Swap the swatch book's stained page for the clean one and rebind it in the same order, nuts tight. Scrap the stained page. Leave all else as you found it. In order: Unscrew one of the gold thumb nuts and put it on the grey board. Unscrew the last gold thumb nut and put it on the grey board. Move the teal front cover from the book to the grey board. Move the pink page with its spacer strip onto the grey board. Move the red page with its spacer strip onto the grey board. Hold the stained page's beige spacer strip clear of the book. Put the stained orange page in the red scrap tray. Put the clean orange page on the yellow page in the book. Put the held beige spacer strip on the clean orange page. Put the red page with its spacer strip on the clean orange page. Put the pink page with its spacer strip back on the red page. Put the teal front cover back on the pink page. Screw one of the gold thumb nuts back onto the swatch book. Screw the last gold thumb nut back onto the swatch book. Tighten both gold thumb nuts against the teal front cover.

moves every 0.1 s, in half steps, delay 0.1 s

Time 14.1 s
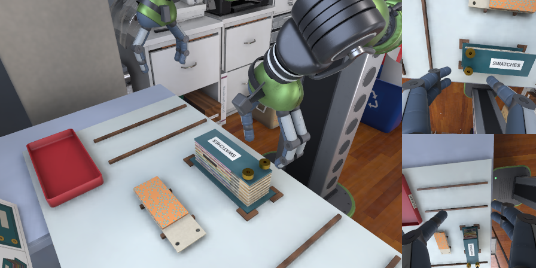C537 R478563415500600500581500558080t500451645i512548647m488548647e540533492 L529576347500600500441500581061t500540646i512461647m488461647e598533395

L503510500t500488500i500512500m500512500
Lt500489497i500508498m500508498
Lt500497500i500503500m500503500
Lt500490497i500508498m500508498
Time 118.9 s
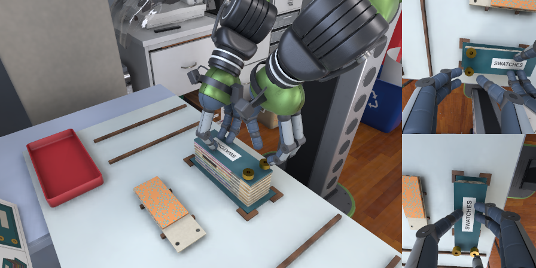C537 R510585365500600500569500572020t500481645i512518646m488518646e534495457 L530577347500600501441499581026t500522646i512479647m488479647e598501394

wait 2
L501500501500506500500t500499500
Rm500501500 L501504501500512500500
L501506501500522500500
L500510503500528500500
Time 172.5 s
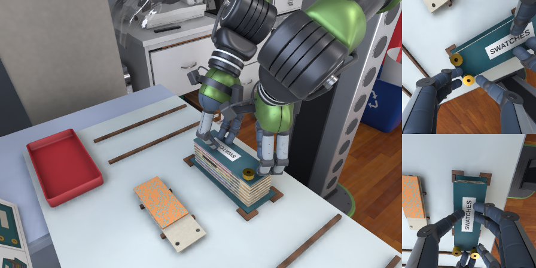C537 R510585365500600500569500572015t500484644i512515646m488516646e534495457 L529584348499600501497499600023t500521646i512480646m488480646e589499387

hold
hold
Lt500495500i500505500m500504500
hold
Lt500495500m500504500
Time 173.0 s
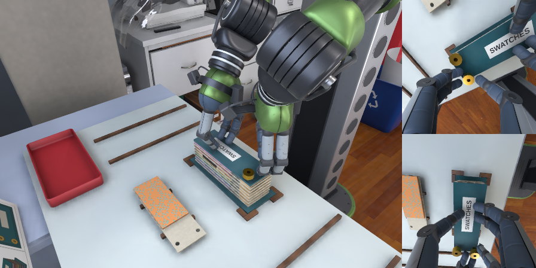C537 R510585365500600500569500572015t500484644i512515646m488516646e534495457 L530584348500600501498499600020t500519646i512482647m488482646e589499386

Lt500495500i500505500m500504500
Lt500500499i500505500m500504500
Lt500500499i500505500m500504500
Lt500498499i500501500m500499500
Lt500493498i500502499m500501499
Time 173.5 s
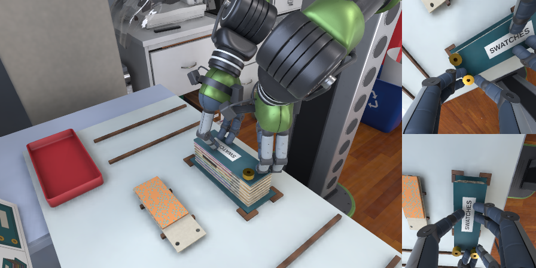C537 R510585365500600500569500572015t500484644i512515646m488516646e534495457 L530584348500600501498499600013t500517645i512488647m488486647e589499386

Lt500489497i500504498m500504498
L501498501500502500500i500505498m500506498
Lt500492498m500505499
Lt500492497i500506497m500505498
L500498500500482500500t500490496i500507497m500505498
L500498500500446500500m500506498
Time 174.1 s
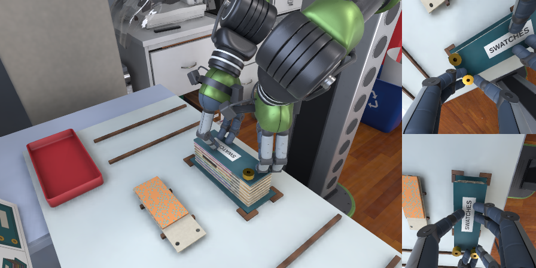C537 R510585365500600500569500572015t500484644i512515646m488516646e534495457 L530584348500600501498499600011t500515646i512488646m488487646e589499386

L501498499500412500500
L503498500500392500500
L501498501500386500500m500505498
L501498501500386500500
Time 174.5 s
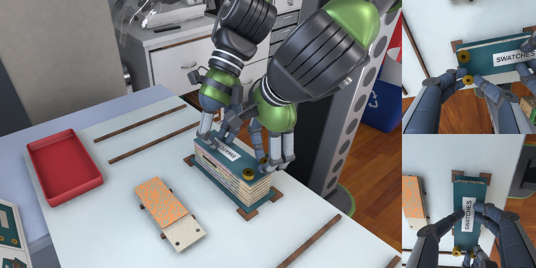C537 R510585365500600500569500572015t500484644i512515646m488516646e534495457 L530584348500600501457499590010t500515645i512488646m488487646e594500390

L503498500499386501500
L503498500499386501500
L503498503499386501500
L503498503499386501500
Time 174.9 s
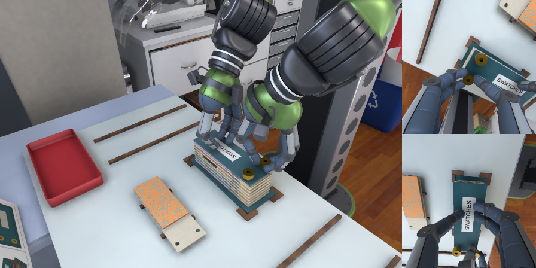C537 R510585365500600500569500572015t500484644i512515646m488516646e534495457 L530584347500600501409500541010t500515645i512489646m488488646e602501399

L503498503499402501500
L503496503499440501500
L503494503499474501500
hold
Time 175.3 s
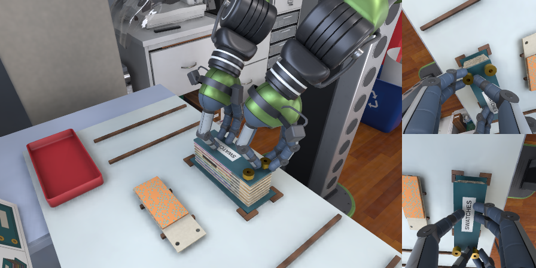C537 R510585365500600500569500572015t500484644i512515646m488516646e534495457 L530584347500600501401500484010t500515645i512489646m488488646e608501405

L501496504
hold
hold
L503498503t500494498i500503499m500503499
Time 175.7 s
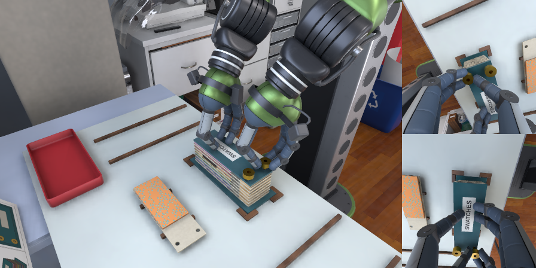C537 R510585365500600500569500572015t500484644i512516646m488516646e534495457 L530584347499600500402499481010t500515645i512488646m488487646e609501405

L503500503500506500500t500499500i500501500m500501500
L503500503500538500500t500501500i500499500m500499500
L503500503500576500500t500503500i500497500m500497500
L501500501500602500500t500503500i500496500m500496500
L499500501500612500500t500503499i500494500m500494500
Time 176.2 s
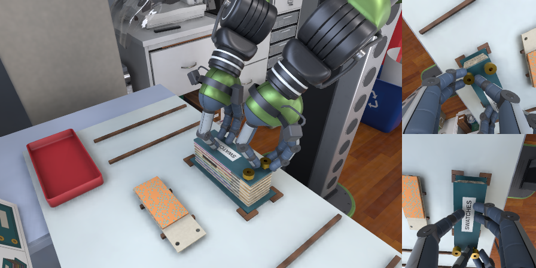C537 R510585365500600500569500572015t500484644i512515646m488516646e534495457 L530584347500600500400500501014t500518646i512487646m488486646e607501404

L499498501501612501500t500503499i500495500
L499496501501612501500t500502499i500496500
L500498500501612499500
L500498500501614499500
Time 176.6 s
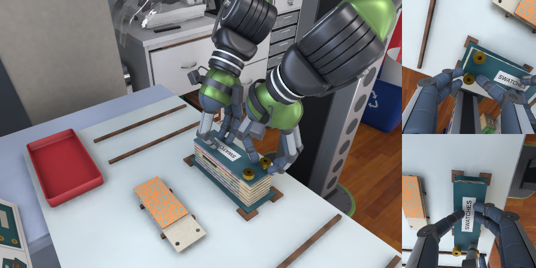C537 R510585365500600500569500572015t500484644i512516646m488516646e534495457 L530584348499600500423499564023t500522645i512481646m488481646e600501397

L499498501501614499500t500499500
L499498501501608499500
L500498503501574499500
L501498501
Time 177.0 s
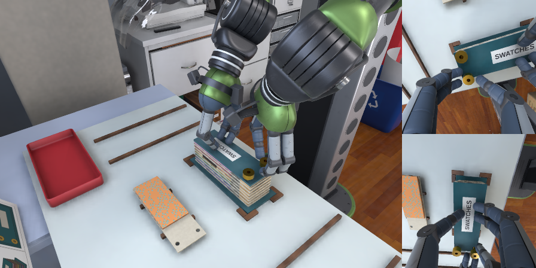C537 R510585365500600500569500572015t500484644i512516646m488516646e534495457 L530584348499600501482499598023t500521645i512480646m488481646e591500388

hold
L500498500499502499500
hold
hold
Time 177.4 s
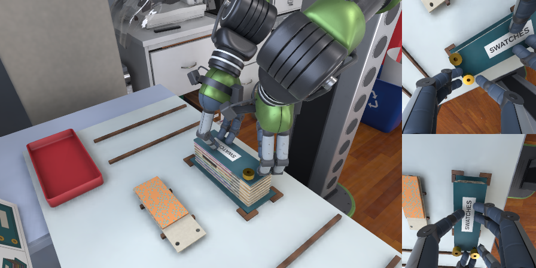C537 R510585365500600500569500572015t500484644i512516646m488516646e534495457 L530584348500600501498499600023t500521645i512480646m488481646e589499386

hold
hold
Lt500496500i500505500m500504500
hold
hold
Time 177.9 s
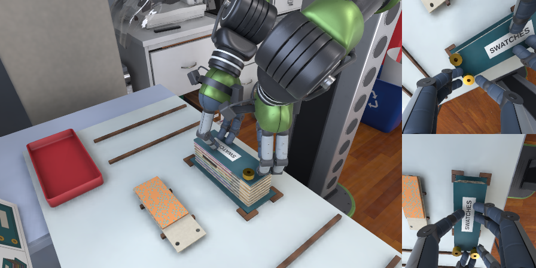C537 R510585365500600500569500572015t500484644i512516646m488516646e534495457 L530584348500600501498499600020t500519645i512482647m488482646e589499386

Lt500496500i500505500m500504500
Lt500501500i500505500
Li500505500m500504500
Li500505500m500499500
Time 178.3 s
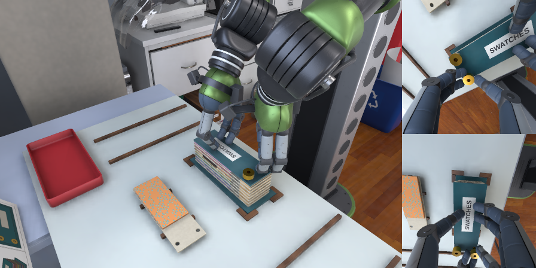C537 R510585365500600500569500572015t500484644i512516646m488516646e534495457 L530584347500600501498499600014t500519645i512488647m488486646e589499386

Lt500496499i500502499m500501499
Lt500492498i500504498m500504499
Lm500504499
Lt500496499i500503498m500502499
Lt500496499i500504498m500502499
L501500501500480500500t500495499i500505498m500503499
L501500501500442500500t500494498m500504499
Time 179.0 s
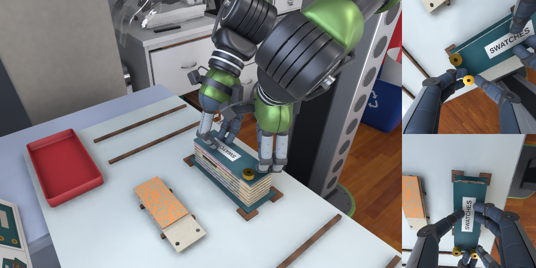C537 R510585365500600500569500572015t500484644i512516646m488516646e534495457 L530584348500600501498499600012t500517645i512488646m488486646e589499386

L501498501500410500500
L501498501499392501500t500494498m500504499
L501498501499388501500t500493497i500505498m500504498
L501498501499386501500t500492497i500506498m500505498
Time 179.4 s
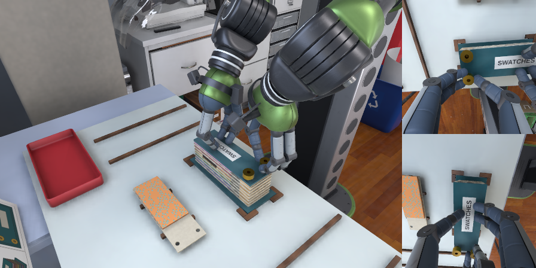C537 R510585365500600500569500572015t500484644i512516646m488516646e534495457 L530584347500600501447500585011t500516645i512489646m488487646e594500391

L501498501500386500500m500506498
L501498501499386501500m500505498
L501498501499386501500t500492497
L503500503499386501500i500507497
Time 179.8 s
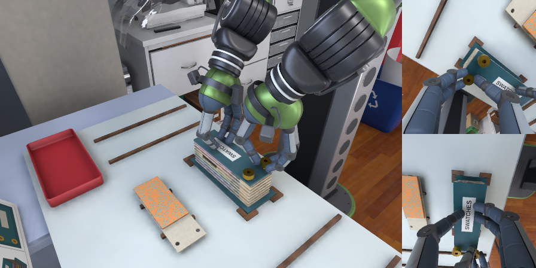C537 R510585365500600500569500572015t500484644i512516646m488516646e534495457 L530584347500600501405500531010t500516645i512489646m488488645e602501399

L500498503499408501500
L500496503497446503500
hold
Lt500493498i500505498m500504499
